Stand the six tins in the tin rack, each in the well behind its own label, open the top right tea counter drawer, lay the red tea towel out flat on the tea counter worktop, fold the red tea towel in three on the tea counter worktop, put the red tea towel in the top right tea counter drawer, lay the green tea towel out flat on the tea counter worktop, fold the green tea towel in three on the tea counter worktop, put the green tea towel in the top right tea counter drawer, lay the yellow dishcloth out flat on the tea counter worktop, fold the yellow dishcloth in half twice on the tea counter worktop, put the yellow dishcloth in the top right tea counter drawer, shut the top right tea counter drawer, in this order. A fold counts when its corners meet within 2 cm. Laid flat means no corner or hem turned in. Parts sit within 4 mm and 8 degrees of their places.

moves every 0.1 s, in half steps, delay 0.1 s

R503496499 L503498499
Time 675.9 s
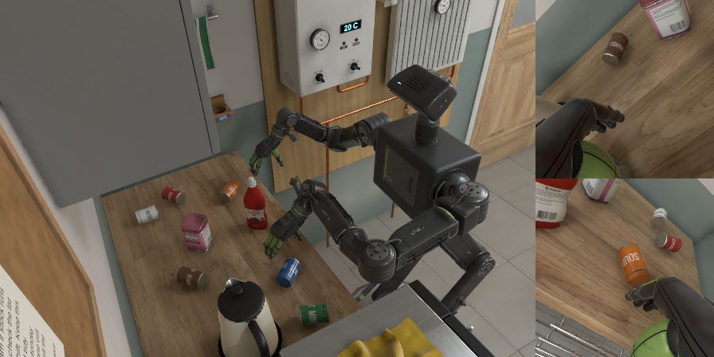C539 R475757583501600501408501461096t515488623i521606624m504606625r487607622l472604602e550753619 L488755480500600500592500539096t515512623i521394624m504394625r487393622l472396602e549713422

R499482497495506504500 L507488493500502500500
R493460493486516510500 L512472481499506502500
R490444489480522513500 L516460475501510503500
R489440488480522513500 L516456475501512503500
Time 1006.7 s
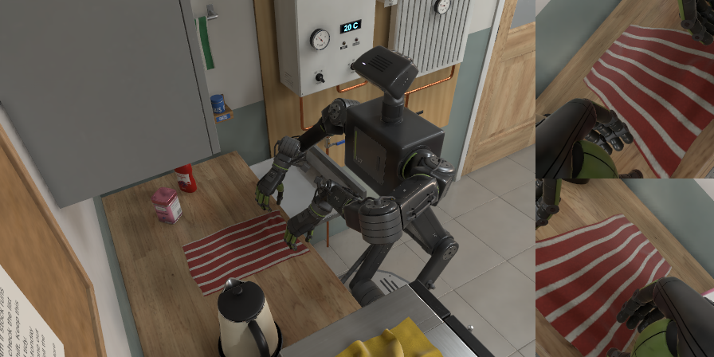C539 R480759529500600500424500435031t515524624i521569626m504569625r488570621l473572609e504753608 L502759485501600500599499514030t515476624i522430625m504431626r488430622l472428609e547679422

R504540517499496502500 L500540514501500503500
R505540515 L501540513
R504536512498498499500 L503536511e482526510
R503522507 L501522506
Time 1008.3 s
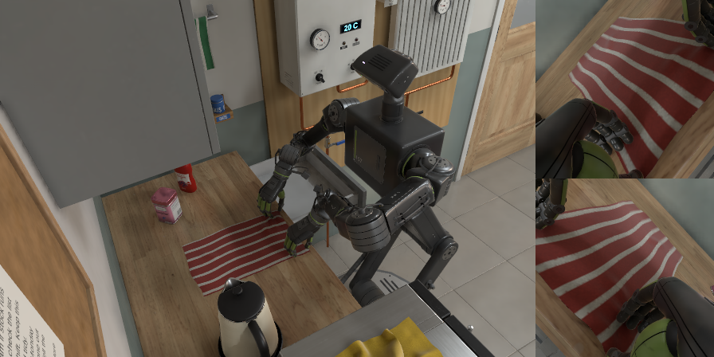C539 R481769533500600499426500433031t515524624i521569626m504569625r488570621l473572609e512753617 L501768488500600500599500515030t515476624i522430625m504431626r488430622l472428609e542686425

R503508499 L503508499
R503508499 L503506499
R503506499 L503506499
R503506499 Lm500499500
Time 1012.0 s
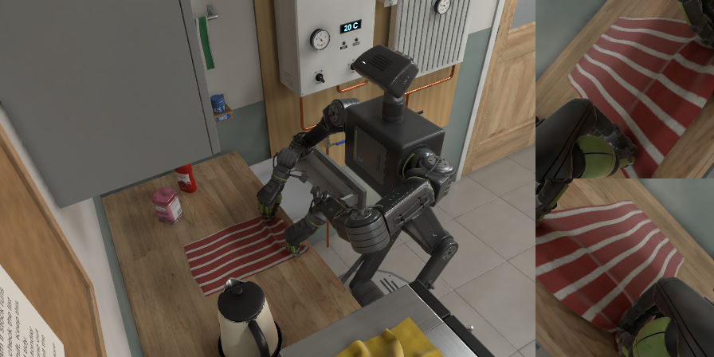C539 R479771530500600499426499433000t513546621i517558625m503555624r488550621l473552609e512754615 L498770488500600500599500515000t515453624i521448626m506454625r488453622l472451609e542688425

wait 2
L503496499
Ri503478491 L503490499t505466482i498522490m499509495
L504490500501500503500t503478489i499511495m499502497r499494500l499495501
Rt505524487m501491496 L507494500500500504500t501504498i500494500m499487501r499486501l499486501
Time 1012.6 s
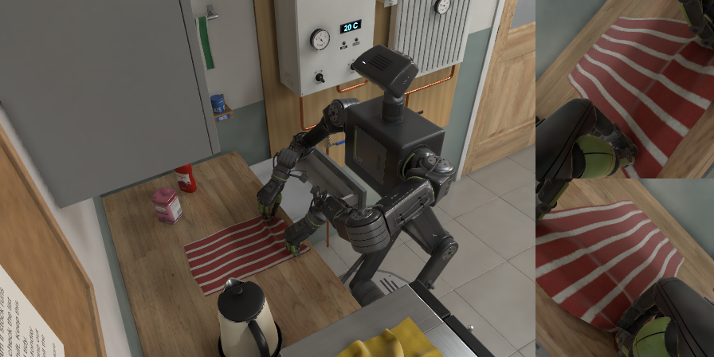C539 R478771530500600499426499433000t515546621i521558626m503555625r488550621l473552609e512754615 L498769488500600500599500515000t515453624i521448626m505454625r488453622l472451609e542687424

L511500502500500504500t500523500i501484499m500481501r499479500l500479500
Rr500499500l500499500 L511502502500500504500t500525501i500485500m499478502r500485500l501484500
Li499488499m499486500r501491499l501492499
L503500499r501495499l501495499
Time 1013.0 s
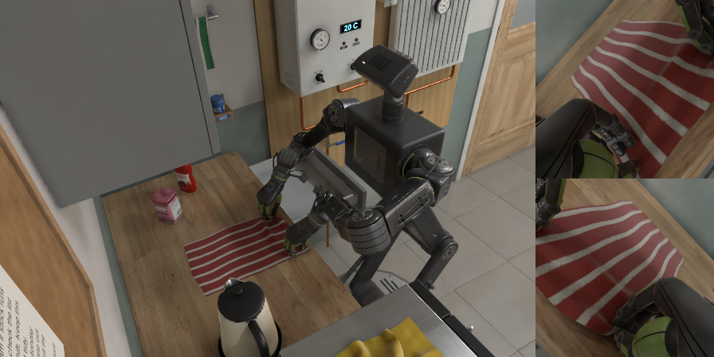C539 R478771530500600499426499433000t516546621i524556626m504555625r488549621l473552609e512754615 L500769488497600500599503515026t515473624i522432626m504432626r487433622l472430610e542689424

hold
hold
hold
hold
hold
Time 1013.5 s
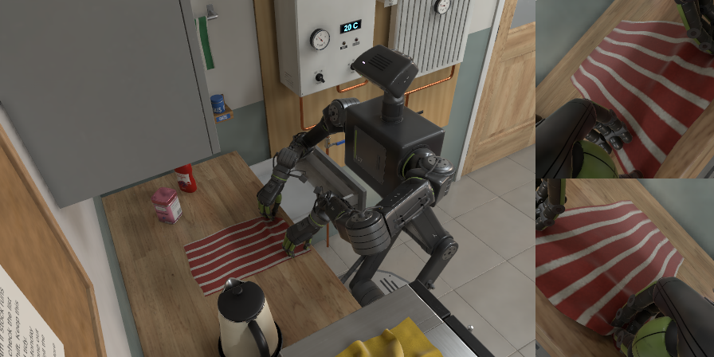C539 R478771530500600499426499433000t516546621i524556626m504555625r488549621l473551609e512754615 L500769488497600500599503515033t515477624i521429625m504429625r488429621l473426609e542689424

L503502499
L503506499
L503508499
L503508499t500501500
Lt500501500
